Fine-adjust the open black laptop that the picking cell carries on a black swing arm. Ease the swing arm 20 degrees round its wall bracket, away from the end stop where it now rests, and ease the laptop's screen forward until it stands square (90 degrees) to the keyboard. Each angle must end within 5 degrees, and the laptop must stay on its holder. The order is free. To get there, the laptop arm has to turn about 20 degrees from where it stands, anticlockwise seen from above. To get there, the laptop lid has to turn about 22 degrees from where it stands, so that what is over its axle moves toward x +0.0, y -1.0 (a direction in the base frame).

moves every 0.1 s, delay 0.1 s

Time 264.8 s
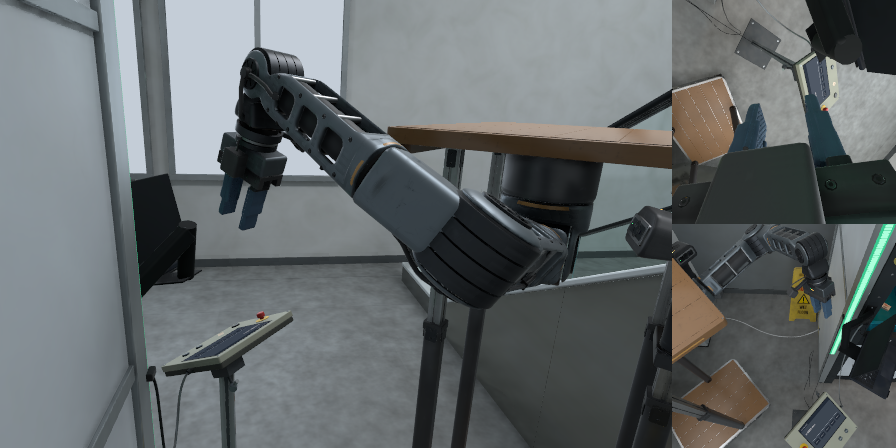C516 R462547418472594519424466555044e538534354

R524477502500500500540
R525477502
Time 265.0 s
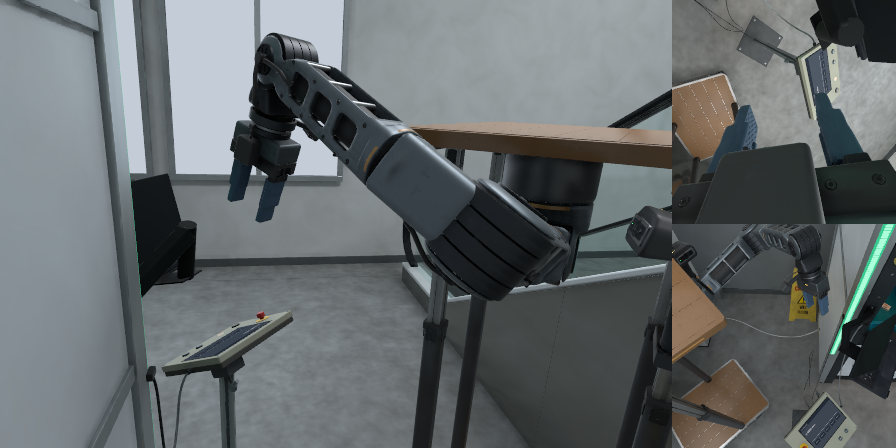C516 R468541419472594519423466554067e542529353

R524477502
R522477503
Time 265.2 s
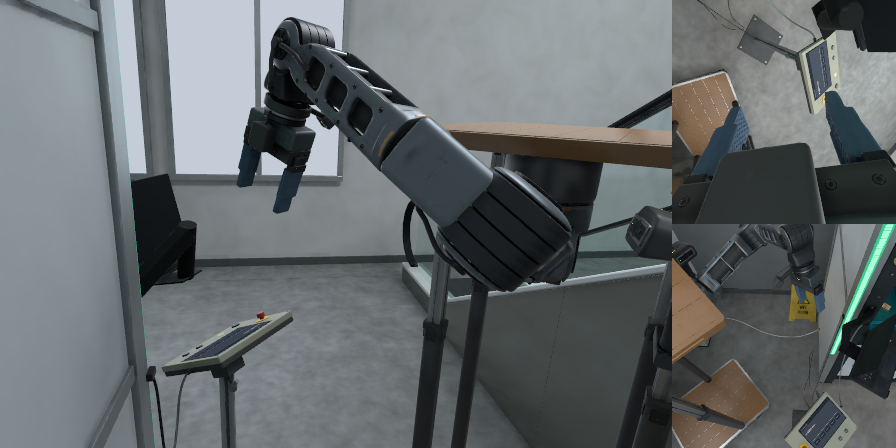C516 R472537419472594519423466554080e543528353

R521479504
R519482504
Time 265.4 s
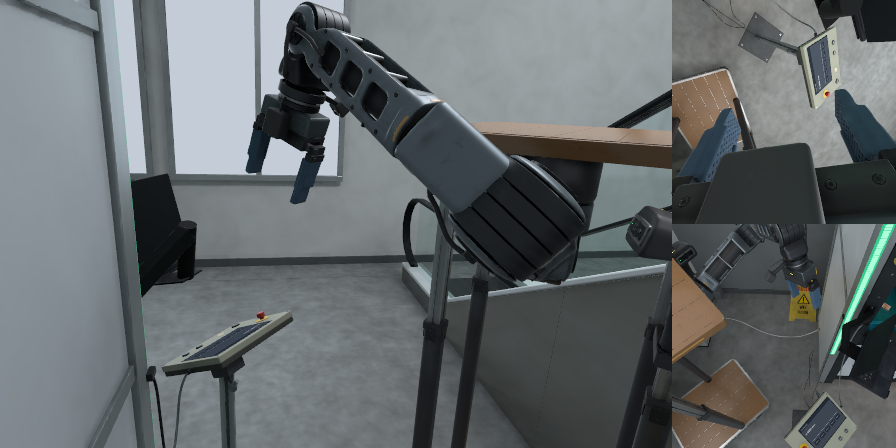C516 R478531419472594519423466554093e547524353

R515485503
R512488503
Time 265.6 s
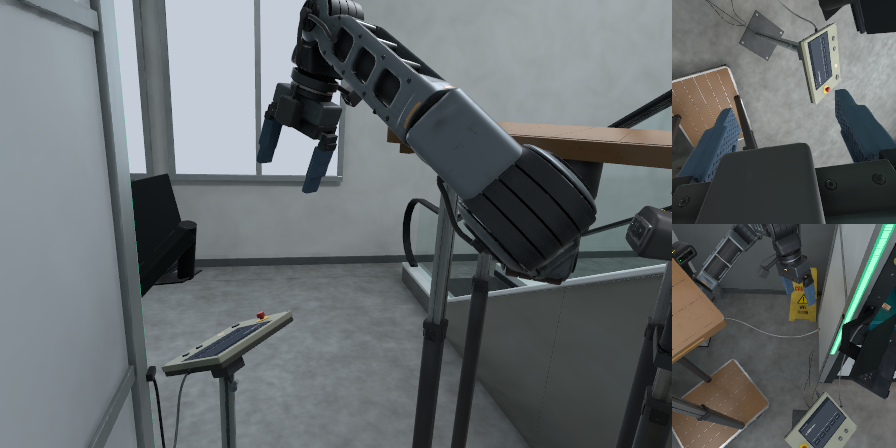C516 R481528420472594519423466555093e547522353

R509491503
R507494503
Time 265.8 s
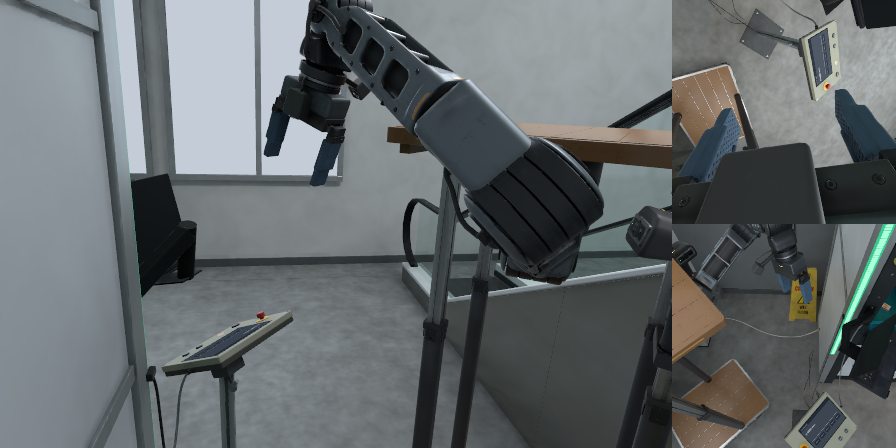C516 R484526420472594519423466554093e549521353

R504496502
hold
